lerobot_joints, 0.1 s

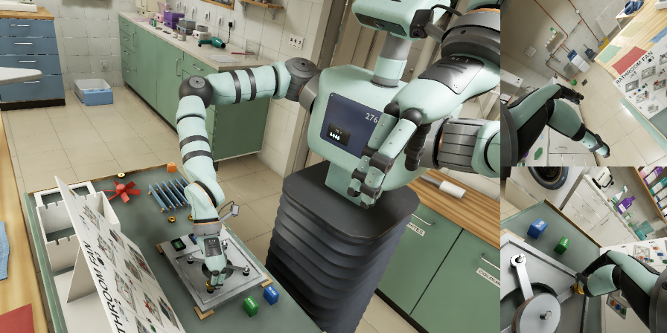R joints 80 38 -99 90 89 -26 10, 467 -11 904, 0 1 -100, 37 93 0, 0, tips 22 45 97, 14 48 104, 5 38 53. L joints 106 74 -62 90 124 -110 76, 511 269 1368, 0 0 -100, -100 0 0, 81, tips 13 10 103, 18 -89 104, 3 -90 105. Torso joints 333. Base. Camera 797 366 1512, -62 -60 -51, -75 65 14
{"right_j1.pos": 80.0, "right_j2.pos": 38.1, "right_j3.pos": -99.3, "right_j4.pos": 89.7, "right_j5.pos": 88.9, "right_j6.pos": -26.4, "right_j7.pos": 10.0, "right_grip.pos": 0, "right_thumb_x.pos": 21.9, "right_thumb_y.pos": 45.1, "right_thumb_z.pos": 96.7, "right_index_x.pos": 14.0, "right_index_y.pos": 47.9, "right_index_z.pos": 104.0, "right_middle_x.pos": 5.4, "right_middle_y.pos": 37.6, "right_middle_z.pos": 53.0, "left_j1.pos": 106.3, "left_j2.pos": 74.4, "left_j3.pos": -61.7, "left_j4.pos": 89.7, "left_j5.pos": 123.9, "left_j6.pos": -110.3, "left_j7.pos": 76.0, "left_grip.pos": 100, "left_thumb_x.pos": 12.7, "left_thumb_y.pos": 10.3, "left_thumb_z.pos": 103.3, "left_index_x.pos": 17.8, "left_index_y.pos": -89.0, "left_index_z.pos": 104.3, "left_middle_x.pos": 3.4, "left_middle_y.pos": -89.5, "left_middle_z.pos": 105.3, "t1.pos": 333.3, "forward.pos": 0.0, "left.pos": 0.0, "turn_left.pos": 0.0}

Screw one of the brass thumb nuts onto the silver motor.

{"right_j1.pos": 78.3, "right_j2.pos": 38.9, "right_j3.pos": -97.5, "right_j4.pos": 88.8, "right_j5.pos": 95.1, "right_j6.pos": -27.5, "right_j7.pos": 0.8, "right_grip.pos": 0, "right_thumb_x.pos": 18.9, "right_thumb_y.pos": 65.1, "right_thumb_z.pos": 83.7, "right_index_x.pos": 22.0, "right_index_y.pos": 12.9, "right_index_z.pos": 79.0, "right_middle_x.pos": 5.4, "right_middle_y.pos": 37.7, "right_middle_z.pos": 52.9, "left_j1.pos": 106.8, "left_j2.pos": 73.7, "left_j3.pos": -62.0, "left_j4.pos": 89.8, "left_j5.pos": 123.9, "left_j6.pos": -110.6, "left_j7.pos": 76.8, "left_grip.pos": 100, "left_thumb_x.pos": 12.7, "left_thumb_y.pos": 10.3, "left_thumb_z.pos": 103.3, "left_index_x.pos": 17.8, "left_index_y.pos": -89.0, "left_index_z.pos": 104.3, "left_middle_x.pos": 3.4, "left_middle_y.pos": -89.5, "left_middle_z.pos": 105.2, "t1.pos": 333.7, "forward.pos": 0.0, "left.pos": 0.1, "turn_left.pos": 0.0}
